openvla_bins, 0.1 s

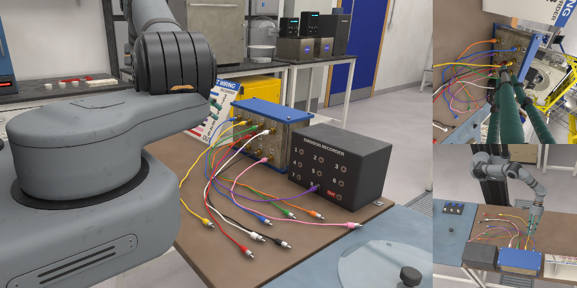R -7 -105 1022, 70 48 53, -5 -71 71, 28. Base. Camera 473, 0 -93 -37

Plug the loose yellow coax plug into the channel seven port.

123 139 111 128 146 135 57 128 128 128
